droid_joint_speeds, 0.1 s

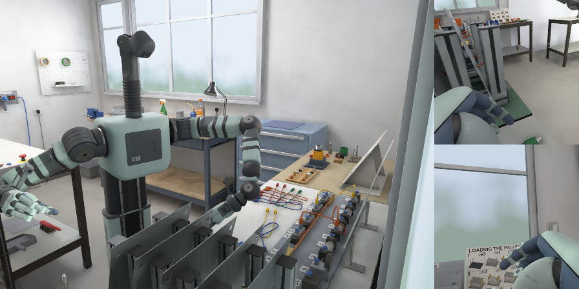R joints 147 124 58 121 37 -10 -53, 447 -388 320, 57 72 -41, 81 -38 46, 17, tips 13 19 105, 13 60 105, 5 37 62, -8 34 55. L joints 100 38 49 95 15 -49 -72, 389 81 100, -65 -22 -73, -30 95 -2, 16, tips 13 -19 105, 13 -60 106, 5 -36 62, -8 -34 56. Torso joints 790. Base. Camera 1168 -483 632, -75 61 -25, 63 78 -1

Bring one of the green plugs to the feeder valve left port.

[0.00, 0.01, 0.01, 0.00, 0.01, -0.01, 0.00, 0.79, 0.000, 0.000, 0.000, 0.000, 0.000, 0.000, 0.000, 0.000, 0.000, 0.000, 0.000, 0.000, -0.13, -0.06, -0.05, -0.09, -0.08, 0.03, -0.06, 0.80, 0.000, 0.000, 0.000, 0.000, 0.000, 0.000, 0.000, 0.000, 0.000, 0.000, 0.000, 0.000, 0.001, 0.000, 0.000, 0.00]
